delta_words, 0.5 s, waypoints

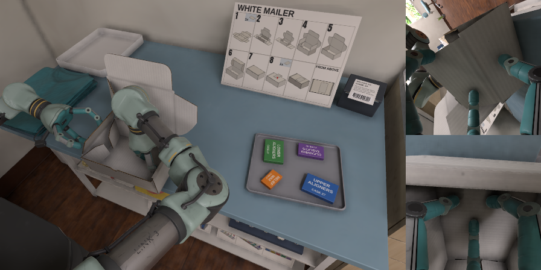R -193 636 458, 1 100 1, -75 1 -66, 44, tips 0 -32 145, 26 15 144, -24 15 144. L -367 556 491, 85 42 -33, -39 91 15, 89, tips 0 49 147, 58 -33 142, -36 -20 144. Base. Camera 1511, -4 76 65, 100 6 0

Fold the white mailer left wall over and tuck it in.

R down 13 near 2 tipnear 1 tipleft 1 open 10t500497501i504503502m494502502 L right 28 down 21 near 9 tipaway 14 tipleft 35 close 2t500501500i485509505m490493502 B500500500
